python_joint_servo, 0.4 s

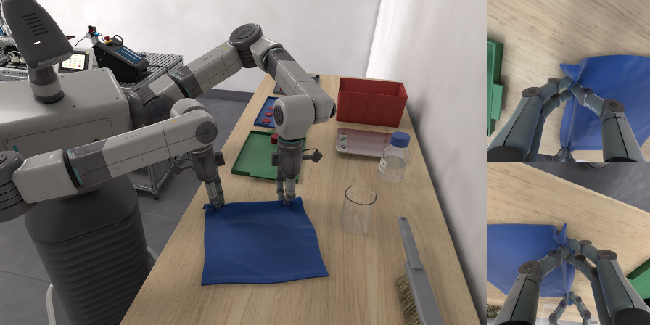R joints 116 -19 -84 67 -90 86 111, 435 296 34, 12 17 -98, -91 42 -4, 0, tips 0 -8 146, 12 7 148, -12 -1 146. L joints 14 116 -2 103 -65 77 -14, 512 457 31, 4 -2 -100, 91 -42 5, 0, tips 0 12 145, 12 -3 146, -12 -3 146. Torso joints 130. Camera 1060 -4 602, -72 43 -55, 52 86 0
right.servo_j([2.020, -0.325, -1.462, 1.168, -1.570, 1.500, 1.934])
right.gripper.move(0.000)
right.move_thumb(0.000, -0.008, 0.146)
right.move_index(0.012, 0.007, 0.148)
right.move_middle(-0.012, -0.001, 0.146)
left.servo_j([0.242, 2.025, -0.038, 1.800, -1.134, 1.345, -0.241])
left.gripper.move(0.000)
left.move_thumb(0.000, 0.012, 0.145)
left.move_index(0.012, -0.003, 0.146)
left.move_middle(-0.012, -0.003, 0.146)
torso.move(0.130)

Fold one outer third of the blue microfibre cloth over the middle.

right.servo_j([1.945, -0.252, -1.373, 1.069, -1.451, 1.520, 1.795])
right.move_thumb(0.000, 0.001, 0.142)
right.move_index(0.012, -0.002, 0.144)
right.move_middle(-0.012, -0.005, 0.144)
left.servo_j([-0.097, 2.280, 0.190, 1.589, -0.956, 1.480, -0.288])
left.gripper.move(0.001)
left.move_thumb(0.000, -0.003, 0.138)
left.move_index(0.012, 0.009, 0.141)
left.move_middle(-0.012, 0.008, 0.141)
